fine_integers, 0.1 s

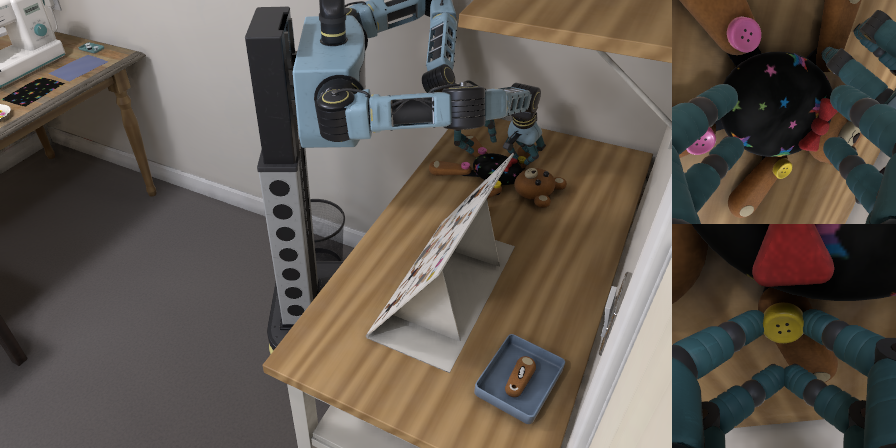R 578 40 41, 20 23 -95, -75 66 0, 17, tips 18 -17 130, 19 17 130, -19 6 127, -19 -6 126. L 448 33 95, 58 -6 -81, 81 -10 58, 53, tips 19 35 131, 19 -35 131, -19 -34 131, -19 34 131. Base. Camera 163 -1412 1032, -7 76 -65, 100 5 -5
57761,4029,4089,-11803,25935,1874,1721,1823,-1682,13034,1857,1659,13004,-1857,570,12651,-1857,-572,12646,44804,3348,9502,19648,17399,5694,5316,1855,3465,13137,1857,-3471,13097,-1857,-3440,13097,-1857,3442,13140,0,0,0

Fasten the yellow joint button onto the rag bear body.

57748,4024,4014,-11805,25943,1870,213,1803,-352,12516,1957,-471,12079,-1857,-230,12251,-1857,228,12246,44786,3359,9504,19647,17401,5690,5343,1855,3464,13140,1857,-3555,13097,-1857,-3519,13096,-1857,3440,13146,-3,5,4
